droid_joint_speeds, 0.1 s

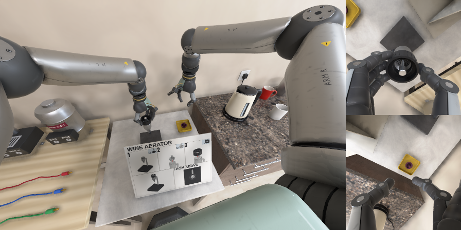R joints 124 31 -125 88 -73 28 113, 601 -235 328, 4 3 -100, 86 50 4, 33, tips 0 -26 144, 23 103 129, 0 25 146, -23 103 129. L joints 116 -2 -129 74 -57 35 116, 601 -4 254, 0 0 -100, -62 78 0, 51, tips 0 33 145, 23 -27 146, 0 -36 147, -23 -26 145. Torso joints 804. Base. Camera 134 -25 733, 68 -20 -71, -29 -96 0

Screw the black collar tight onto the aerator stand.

[-0.01, 0.01, 0.00, 0.02, 0.01, -0.01, 0.01, 0.73, 0.000, 0.000, 0.000, 0.000, 0.000, 0.000, 0.000, 0.000, 0.000, 0.000, 0.000, 0.000, -0.01, 0.02, 0.02, 0.05, 0.02, -0.08, -2.05, 0.71, 0.000, 0.000, 0.000, 0.000, 0.000, 0.000, 0.000, 0.000, 0.000, 0.000, 0.000, 0.000, 0.006, 0.000, 0.000, 0.00]
